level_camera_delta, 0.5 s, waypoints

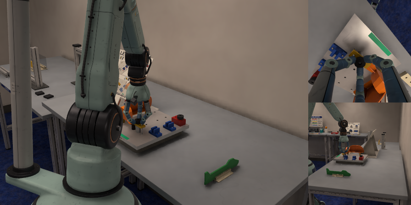R -56 514 1073, 0 100 2, -80 -1 60, 20, tips 0 -18 145, 17 9 146, -14 9 145. Base. Camera 612, 0 38 92, 100 -1 0

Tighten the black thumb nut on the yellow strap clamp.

R499499498500620503484t500521488i469486478m523484483 B500500500
